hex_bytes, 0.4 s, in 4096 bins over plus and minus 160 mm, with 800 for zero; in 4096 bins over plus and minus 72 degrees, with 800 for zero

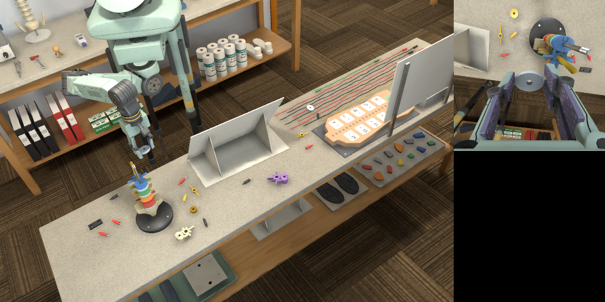R -403 963 994, 1 100 0, -77 1 -64, 44. Base. Camera 2039, -8 71 70, 99 11 0

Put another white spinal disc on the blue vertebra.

9D3AD66838077F98C7A85800800800
